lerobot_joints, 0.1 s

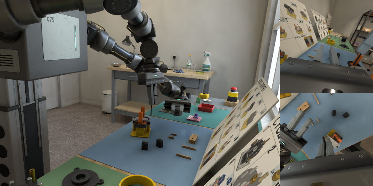R joints 107 -20 -114 81 -68 14 40, 475 99 143, 13 -7 -99, -47 -88 0, 4. L joints 54 39 -82 77 -4 48 -125, 575 104 112, 9 -100 0, -100 -9 0, 21. Torso joints 737. Base. Camera 654 -676 361, -28 93 -23, 95 30 4
{"right_j1.pos": 107.5, "right_j2.pos": -20.4, "right_j3.pos": -113.8, "right_j4.pos": 81.5, "right_j5.pos": -68.1, "right_j6.pos": 14.1, "right_j7.pos": 39.5, "right_grip.pos": 3, "left_j1.pos": 53.9, "left_j2.pos": 39.2, "left_j3.pos": -82.4, "left_j4.pos": 77.2, "left_j5.pos": -4.5, "left_j6.pos": 47.9, "left_j7.pos": -124.8, "left_grip.pos": 19, "t1.pos": 736.7, "forward.pos": 0.0, "left.pos": 0.0, "turn_left.pos": 0.0}

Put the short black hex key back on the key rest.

{"right_j1.pos": 108.9, "right_j2.pos": -18.3, "right_j3.pos": -116.4, "right_j4.pos": 81.3, "right_j5.pos": -65.1, "right_j6.pos": 15.4, "right_j7.pos": 32.7, "right_grip.pos": 0, "left_j1.pos": 54.0, "left_j2.pos": 39.3, "left_j3.pos": -82.4, "left_j4.pos": 77.3, "left_j5.pos": -4.5, "left_j6.pos": 47.8, "left_j7.pos": -124.8, "left_grip.pos": 19, "t1.pos": 735.9, "forward.pos": 0.1, "left.pos": 0.0, "turn_left.pos": 0.0}
